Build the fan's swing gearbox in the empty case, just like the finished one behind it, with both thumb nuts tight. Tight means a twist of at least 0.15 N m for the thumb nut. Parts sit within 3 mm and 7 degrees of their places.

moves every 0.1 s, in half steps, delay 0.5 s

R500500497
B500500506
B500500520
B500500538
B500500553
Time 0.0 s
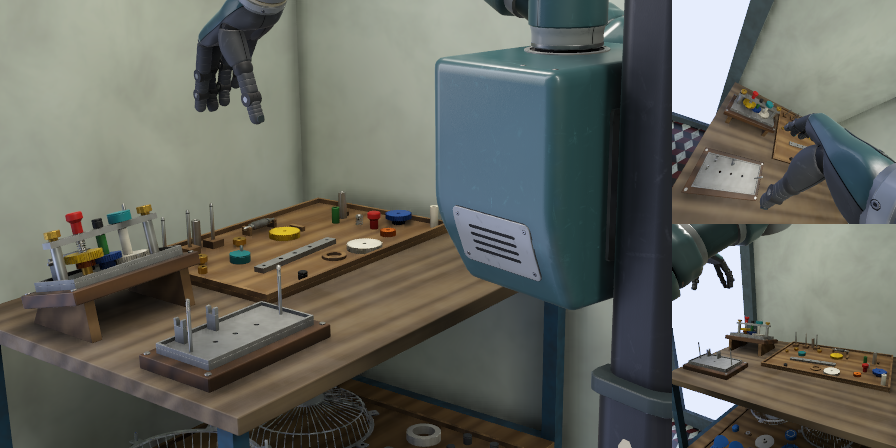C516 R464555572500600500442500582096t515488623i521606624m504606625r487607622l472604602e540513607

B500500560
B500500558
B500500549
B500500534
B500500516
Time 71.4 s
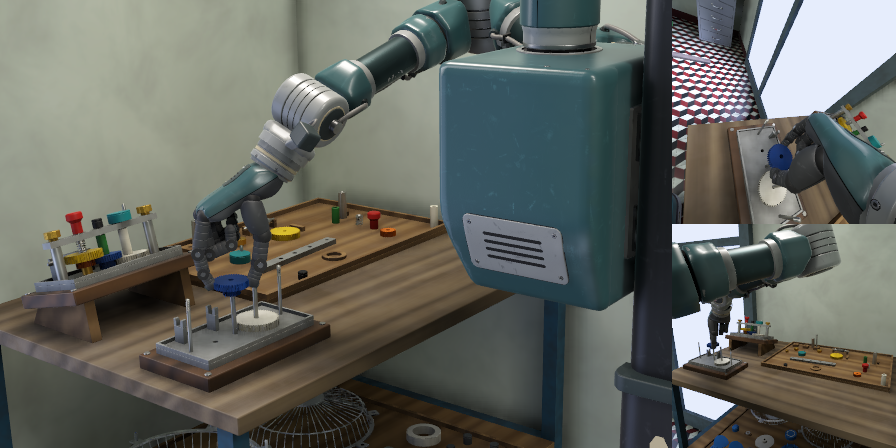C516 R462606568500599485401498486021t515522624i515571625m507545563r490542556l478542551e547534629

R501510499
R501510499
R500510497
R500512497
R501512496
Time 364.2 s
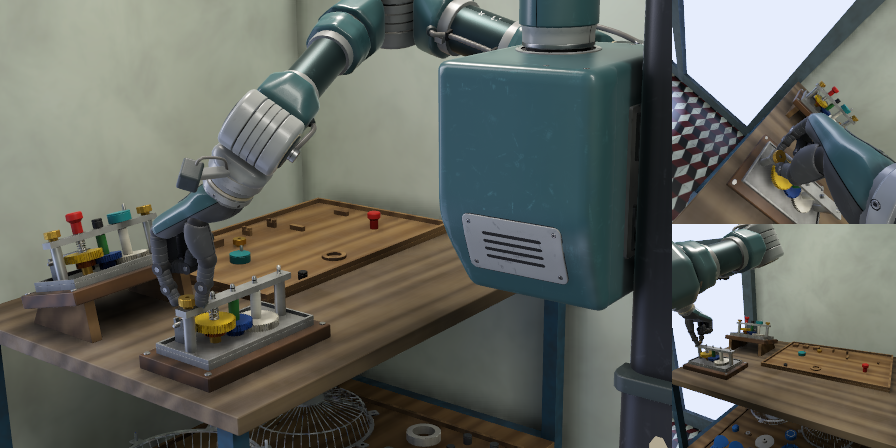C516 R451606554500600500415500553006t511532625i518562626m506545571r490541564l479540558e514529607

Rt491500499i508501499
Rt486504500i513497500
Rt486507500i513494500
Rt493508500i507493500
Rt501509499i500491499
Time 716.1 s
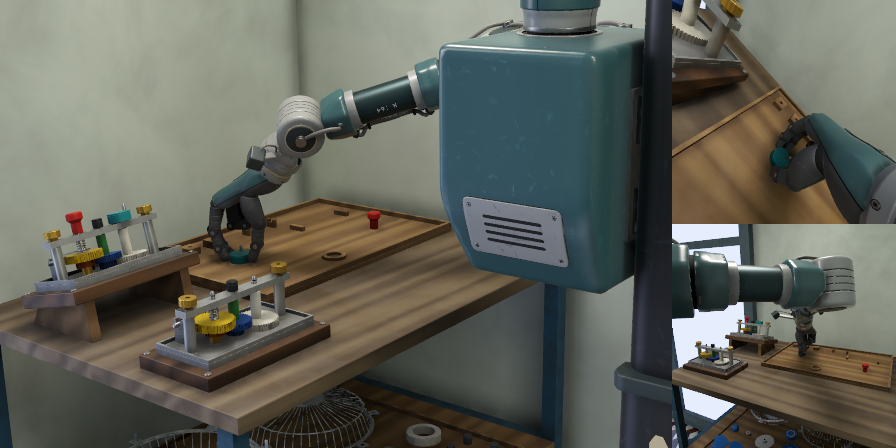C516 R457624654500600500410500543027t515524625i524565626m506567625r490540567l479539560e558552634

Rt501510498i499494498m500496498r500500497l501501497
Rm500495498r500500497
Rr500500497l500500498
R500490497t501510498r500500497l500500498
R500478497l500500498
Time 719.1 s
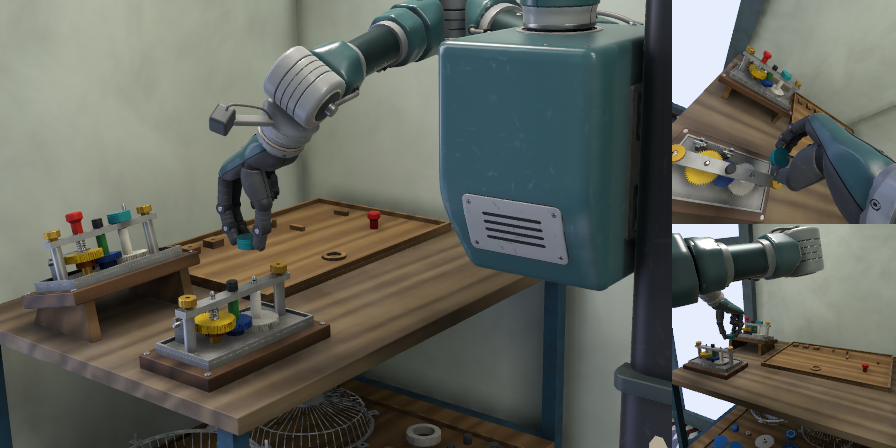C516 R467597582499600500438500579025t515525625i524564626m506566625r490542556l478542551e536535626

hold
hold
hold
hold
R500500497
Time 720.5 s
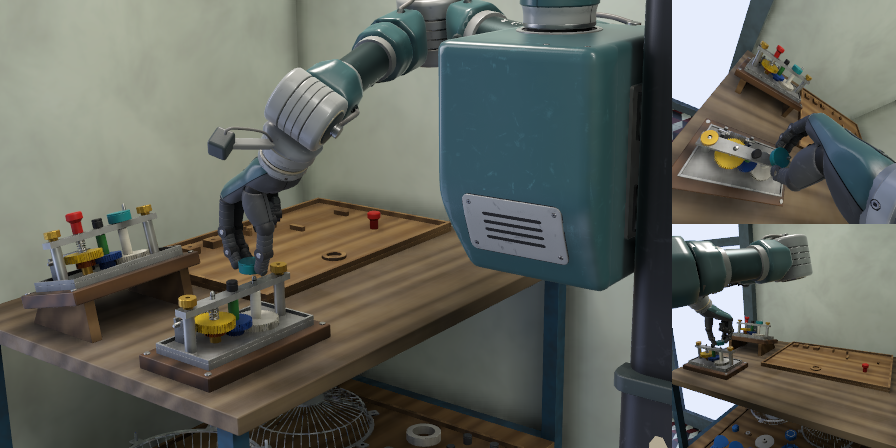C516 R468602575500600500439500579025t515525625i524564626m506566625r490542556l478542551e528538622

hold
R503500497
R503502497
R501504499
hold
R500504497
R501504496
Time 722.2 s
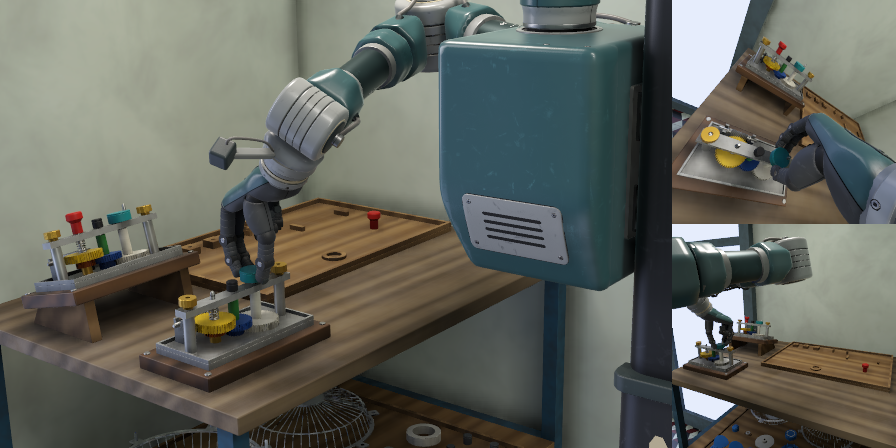C516 R468605574500600500439500579025t515525625i524564626m506566625r490542556l478542551e528539622

R501502496
hold
hold
R500500497
hold
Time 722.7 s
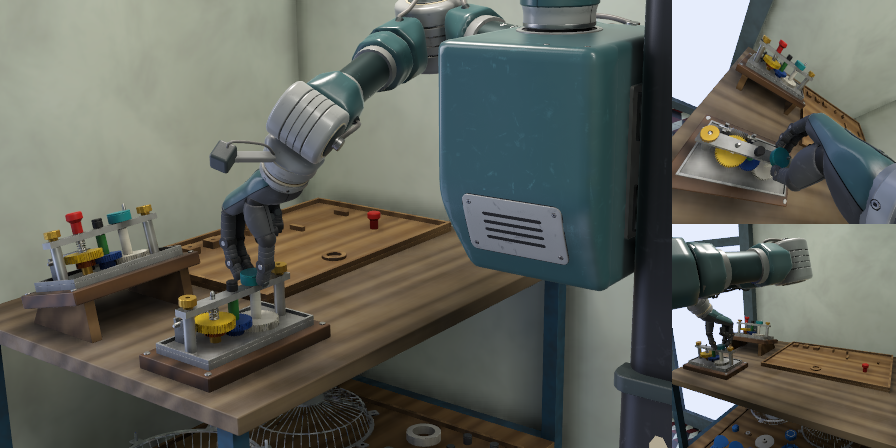C516 R468606575500600500439500579025t515525625i524564626m506566625r490542556l478542551e528540622

hold
R500500497t500511497m499496499
hold
R500502497
hold
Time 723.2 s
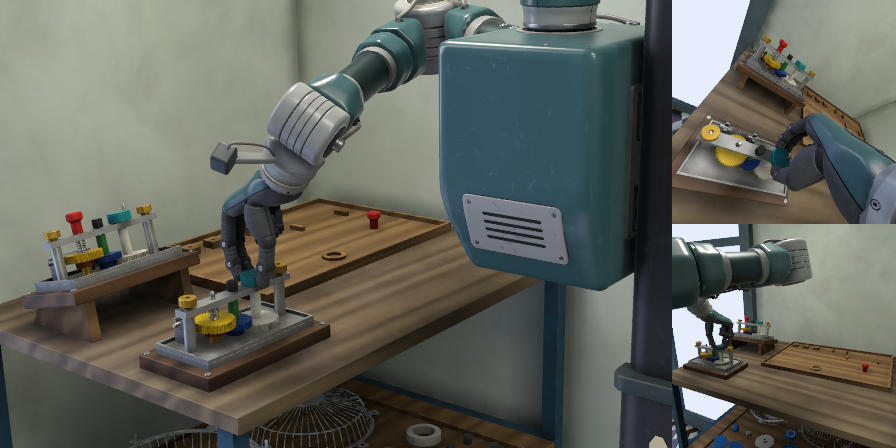C516 R468606574500600500439500579025t515525625i524564626m506566625r490542556l478542551e528540622

hold
R500502497
hold
R500504497
R501506499
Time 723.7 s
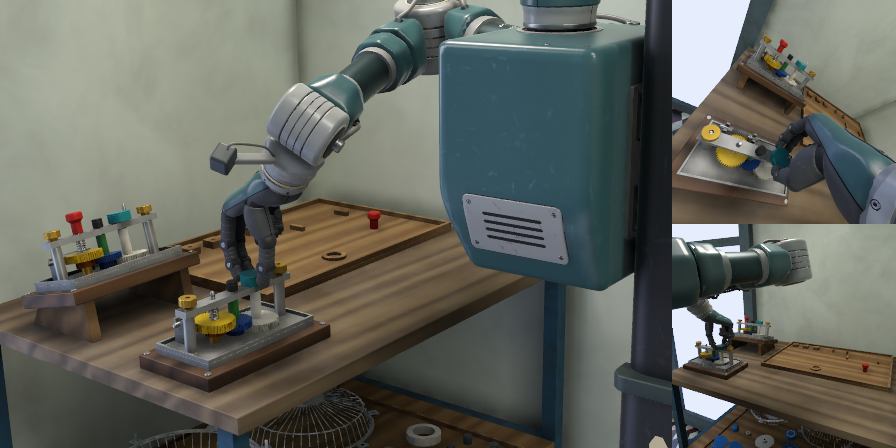C516 R468606574499600500439500579024t514526624i524564626m506566625r490542556l478542551e528540622

R500500497
hold
hold
hold
hold
hold
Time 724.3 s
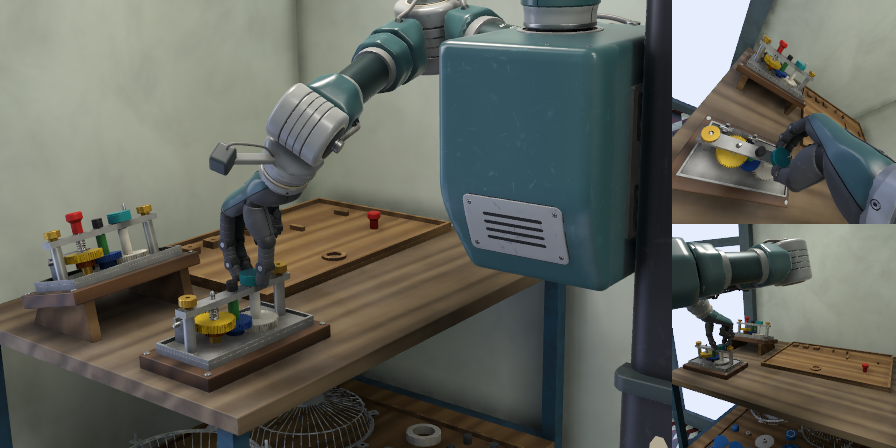C516 R468606575499600500439499579024t514526624i524564626m505566625r490542556l478542551e528540622

R503500497t502510498m500497499
Rt501504499i500498499m500498499
Rt500499500i500501500m500501500
hold
Rt500499500i500502500m500502500
Rt500498500i500502500m500503500
Rt500496500i500504500m500504500
Rt500493500i500509500m500507500r500500503l501498502
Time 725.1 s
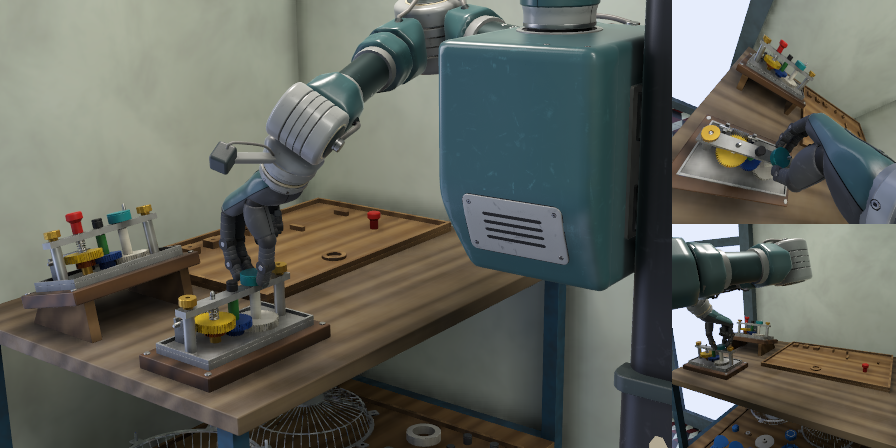C516 R468606574500600500439500579025t514525624i524564625m505566625r490542556l478542551e528540622

Rt501496500r500499504l501497503
Rm501504500r500498507l501498506
Rr500500504l500499503
R500490497r500500504l500500502
R501478496r500500502l500500502
R504464496r500500502
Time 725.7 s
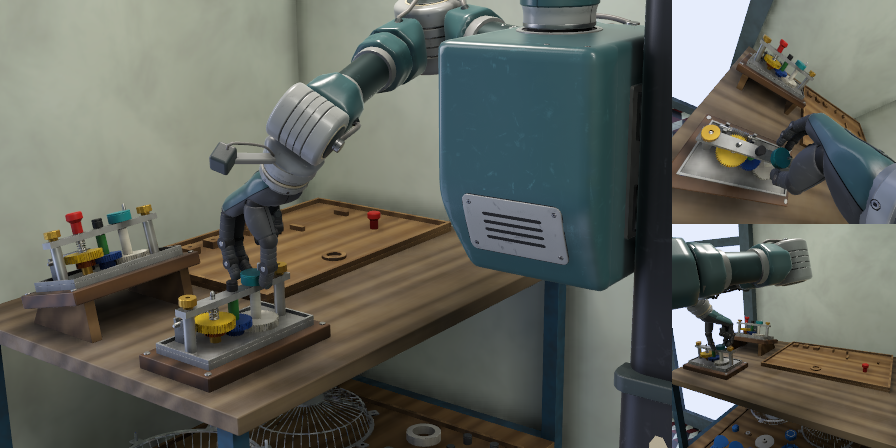C516 R468606574500600500439500579038t514519624i524572626m506573625r490542557l479541552e528540622

R504452498r500500502
R508448515l500500502
R512452540500502500500r500499501
R518466561500506500500
R521482572500508500500
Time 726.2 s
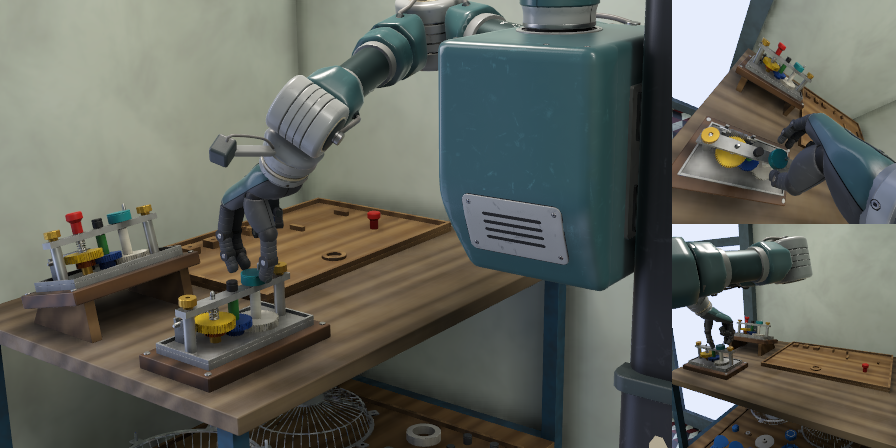C516 R468603574500600500439500579042t515518624i524575626m506575625r490541564l479539557e528539622

R525496578501508499500
R525502581501508499500
R525504581500510500500
R523504579501510501500
R523500577501510501500
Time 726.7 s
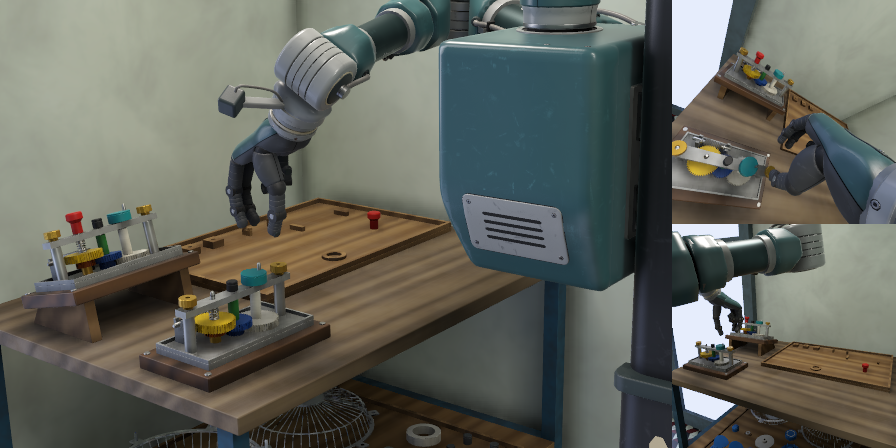C516 R471592585499600500441500581042t515518624i524575626m506575625r490540566l479539559e538533626

R524498575500510500500
R526498579500510500500
R525502581500508500500
R526508582503508500500
R528510581503510500500
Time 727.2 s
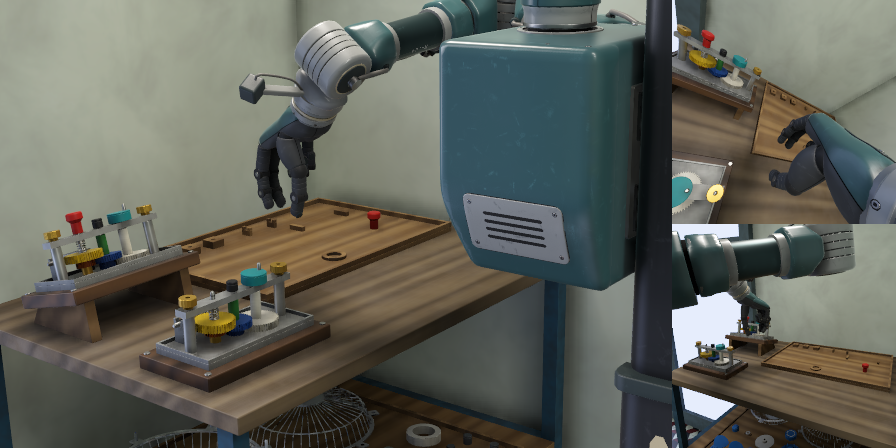C516 R478592607500600500448500586042t515518624i524575626m506575625r490540566l479539559e557534633

R530512580500510500500
R530514580500510500500
R530514578501510501500
R528514573501510501500
R528516573500510500500
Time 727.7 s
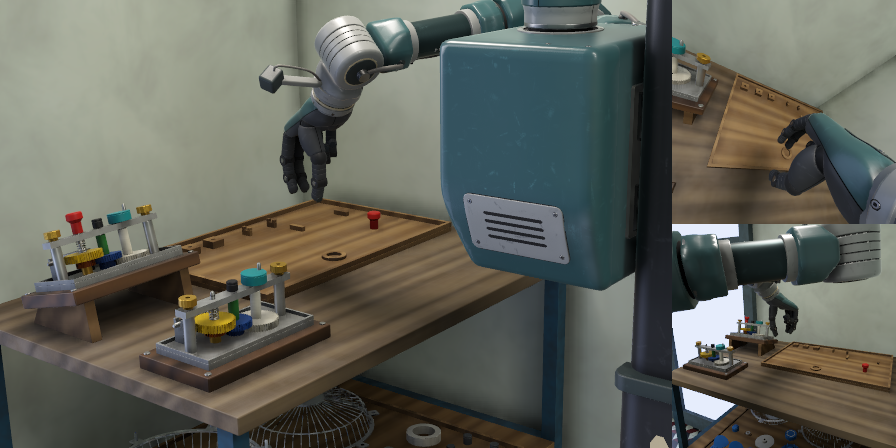C516 R485593630500600500456500590042t515518624i524575626m506575625r490540566l479539559e573537635

R527516578500508500500
R527514578501508501500
R529510576501510501500
R530512572501508499500
R531514570501506499500
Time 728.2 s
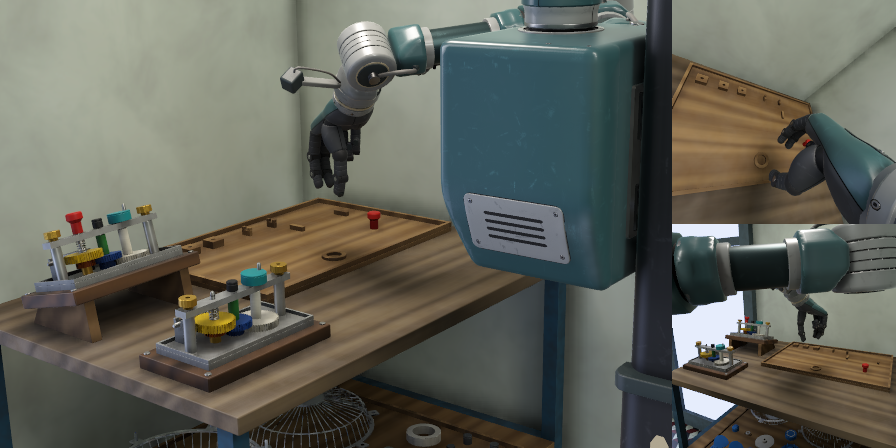C516 R493598652500600500464500593042t515518624i524575626m506575625r490540566l479539559e585541634

R531514573
R527512578
R523518571501500501500
R518524558
R512532538
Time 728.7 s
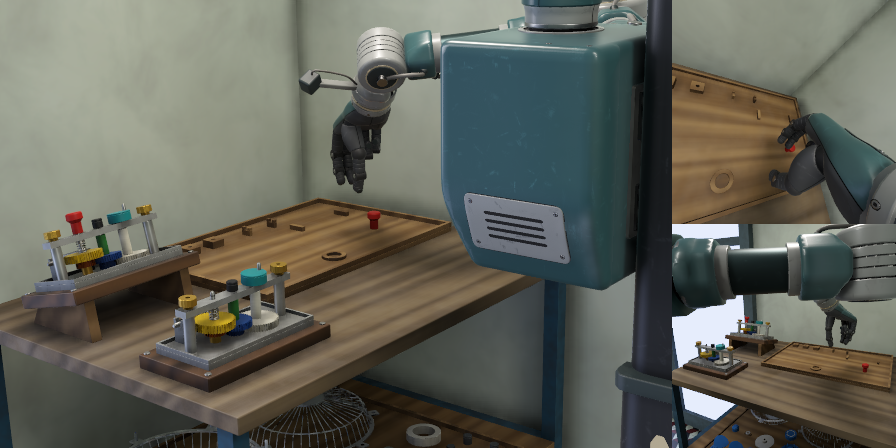C516 R501602673500600500472500596042t515518624i524575626m506575625r490540566l479539559e590543634

R507536517
R504532504
R503524500
R501514499
hold
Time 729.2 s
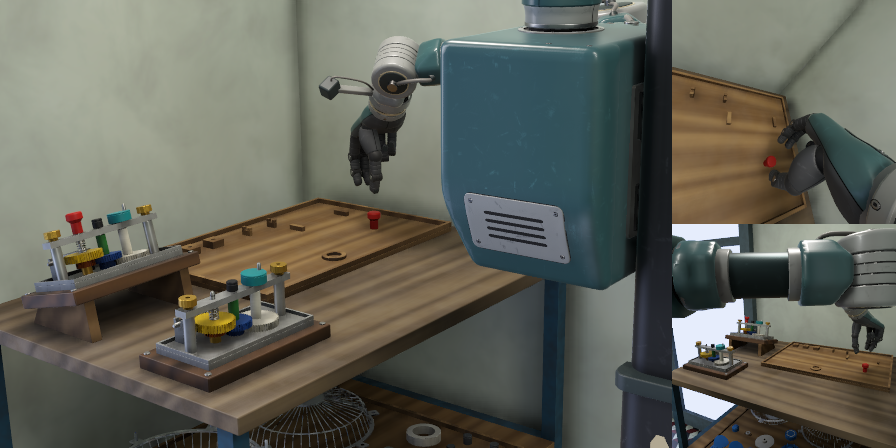C516 R508608692500600500472500596042t515518624i524575626m506575625r490540566l479539559e590546634

hold
hold
hold
hold
R501496496
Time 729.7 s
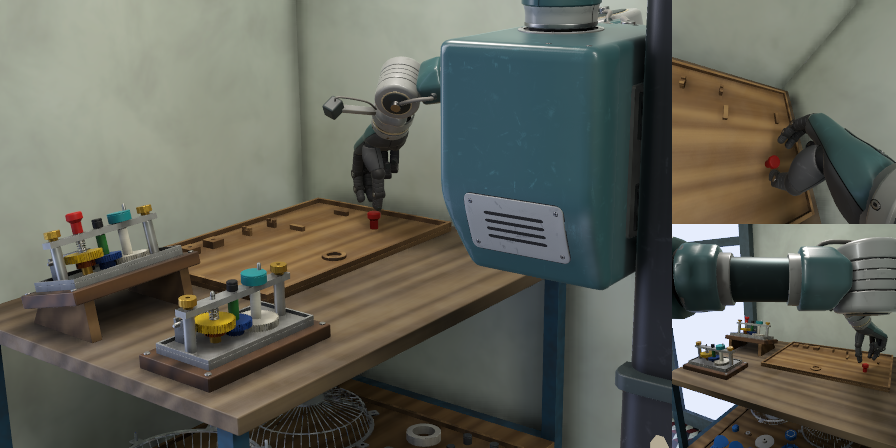C516 R508615694500600500472500596042t515518624i524575626m506575625r490540566l479539559e589548634

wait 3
Rt500504500i500496500m500497500
R501500496t500505500i500495500m500495500
R501504496
R502508494t500504500i499498500m500499500
R502508494t500501500i500499500m500499500
R502508494t500502500i500498500m500499500
R501508496t500499500i500499500m500499500
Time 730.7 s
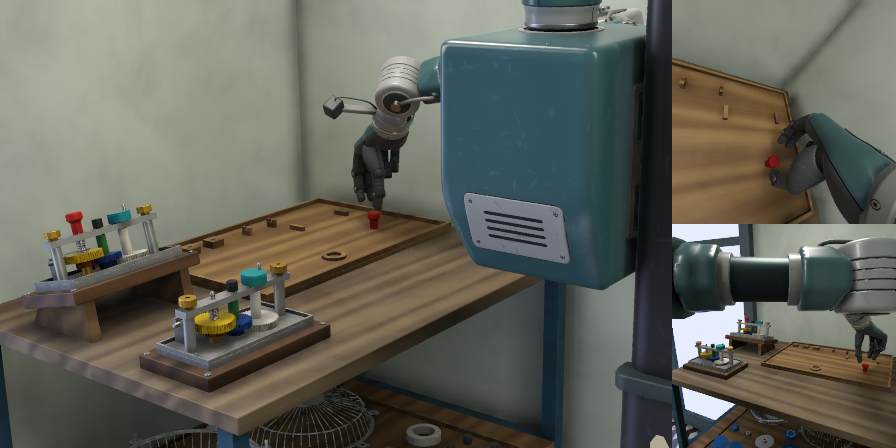C516 R508614694500600500472500596039t515520624i524574626m506574625r490540566l479539559e590548634

R500510497
R500508497t500499500i500501500
R500506497
R501506496
R501504499
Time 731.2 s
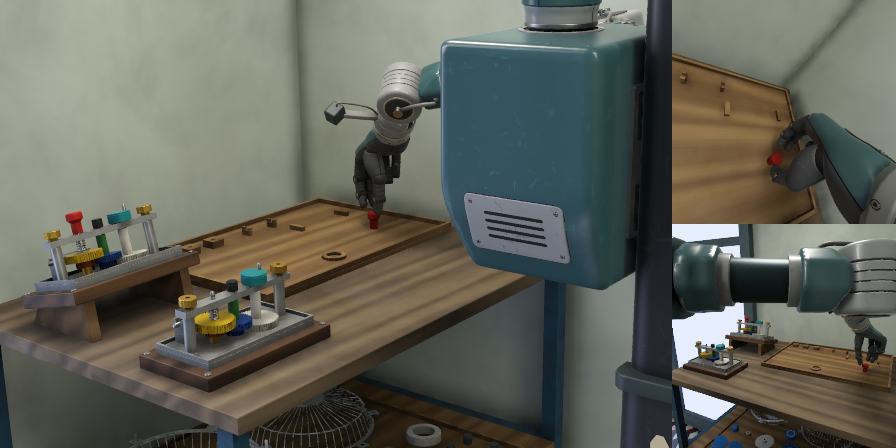C516 R509617693500600500472500596031t515524624i524570625m506570625r490540566l479539559e590549634

R501502499
hold
hold
hold
hold
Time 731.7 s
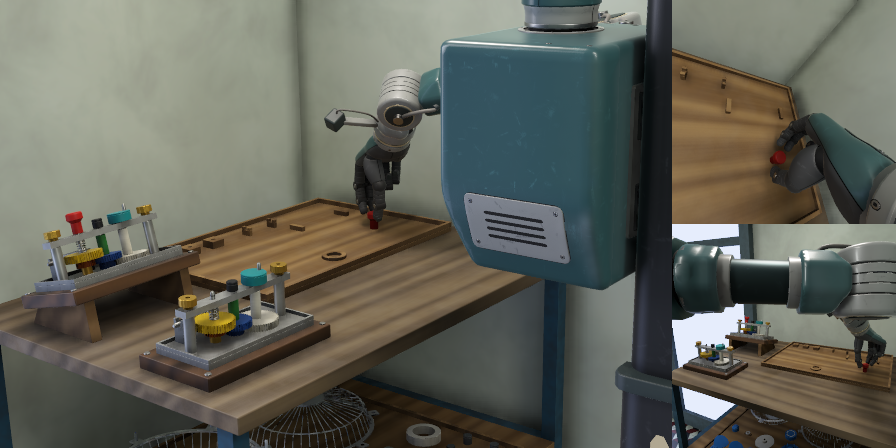C516 R509619693500600500472500596032t515523624i524570626m506570625r490540566l479539559e589550634

hold
R500500497t500503500i500496500m500497500
R500502497t500504500i500494500m500496500
Rt500504500m500496500
Rt500504500i500494500m500495500
Rt500504500i500494500m500496500
Ri500494500m500495500
Rt500504500i500494500m500495500
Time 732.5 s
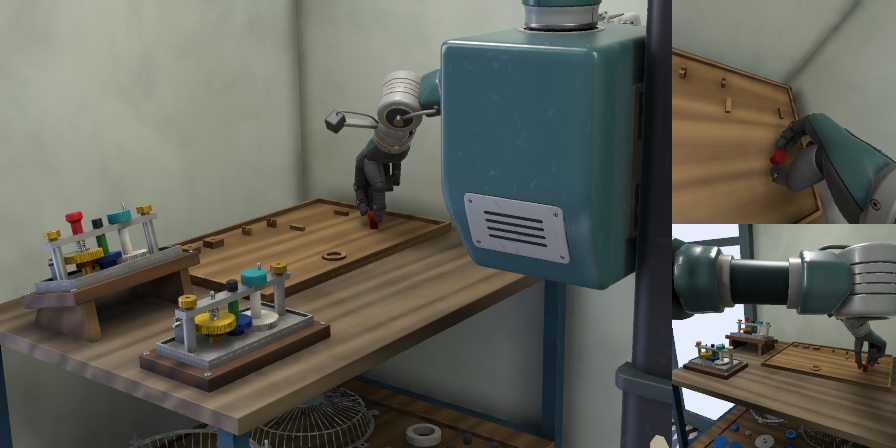C516 R509620693500600500472500596029t515524624i524569626m506569625r490540566l479539559e589550634

Rt500499500i500494500m500495500
Rt500501500i499498500m500500499
Rt500507498i499497498m500499499r500500499l500500499
Rt501510498r500500497l501500497
Rt501509498m500497499
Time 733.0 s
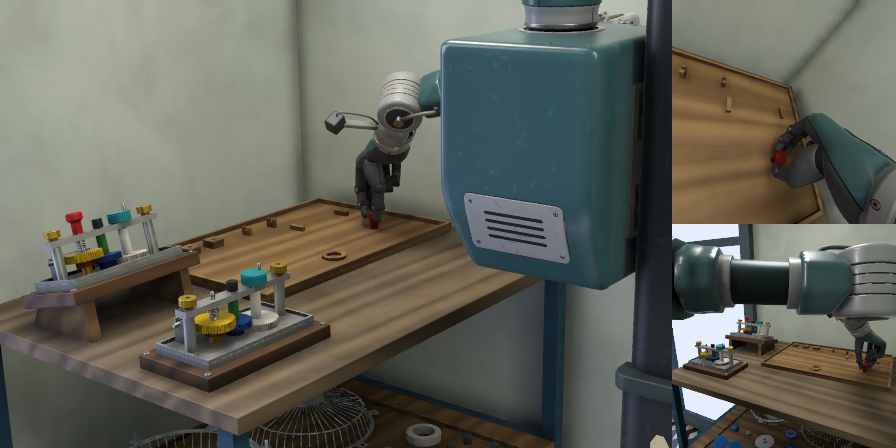C516 R509620693500600500472500596016t515530624i524560626m506562625r490540566l479539559e589550634

Rt501506499r500500497
Ri499496499r500500497l500500498
hold
Rr500501498l500501498
R500496497
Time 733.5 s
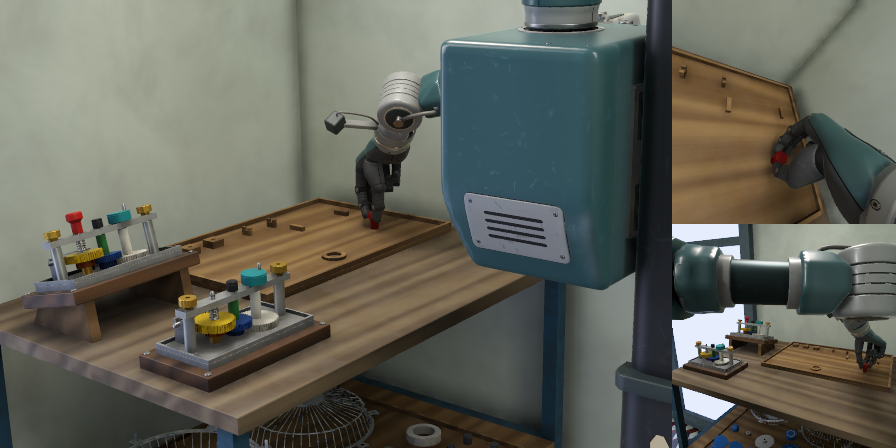C516 R509620693500600500472500596014t515531624i524558625m507561625r490540564l479539558e589550634

R500488497r500501499l500501499
R500478497r500501499l500501499
R500468497t501507498
R498458496r500501499
R494450489
R490446478r500500499l500500499
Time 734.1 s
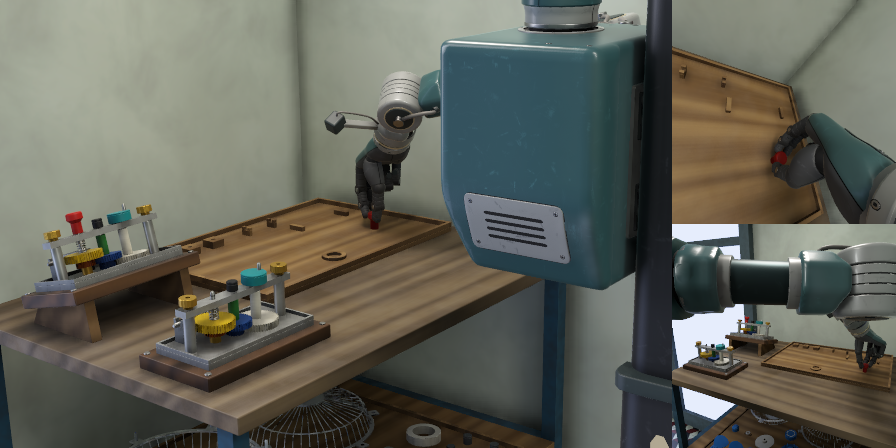C516 R509620693500600500472500596014t515530624i524558625m507560625r490541560l479540555e589550634

R483456456
R475466435m499496499r500500499
R470476422500494500500t500507498
R468480421500488500500
R467482420500484500500r500501499
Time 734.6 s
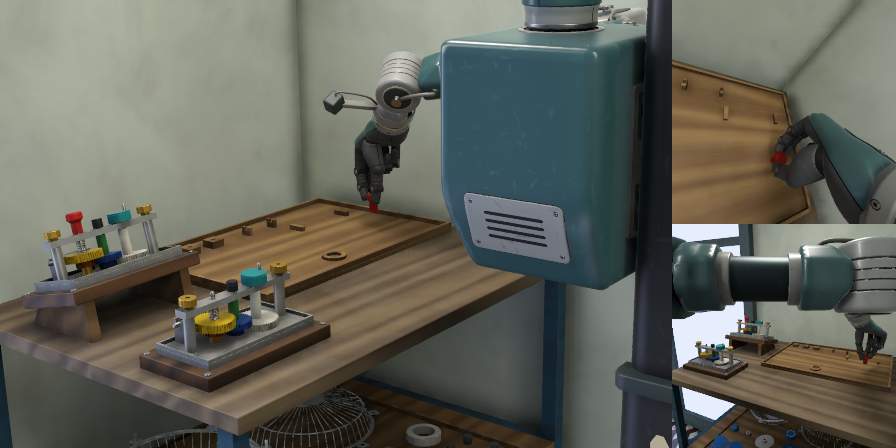C516 R508611693500600500472500596014t515530624i524558626m507560625r490542559l478541554e591548634

R464484417500484500500
R464486417499484499500
R465488418499484499500
R468486418500484500500
R468484418500484500500e477462501
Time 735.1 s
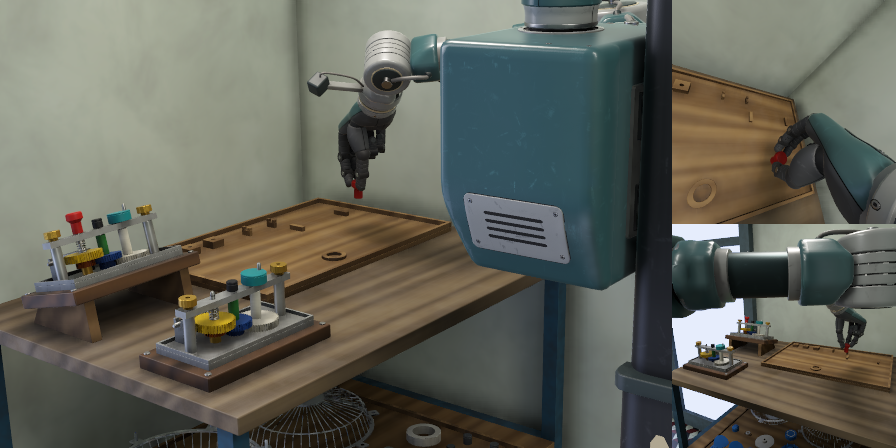C516 R501602676499600501468499595014t515530624i524558625m506560625r490542558l478541553e591546633

R468482421500484500500
R469482424500484500500
R468488421499484499500
R467488417499484499500
R465484416500484500500
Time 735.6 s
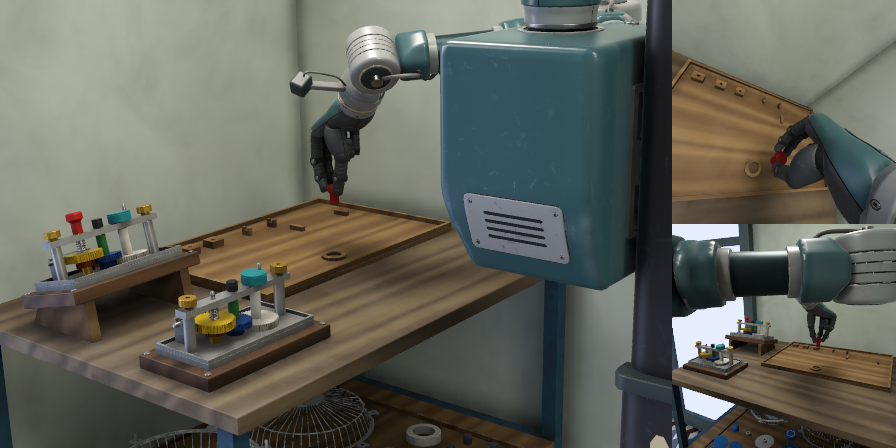C516 R492599655500600501454499589014t515531624i524558625m506560625r490543558l478541553e587545634

R465482418500484500500
R467484420500484500500e456484498
R470486420500484500500
R470484420500484500500
R466482421499484501500
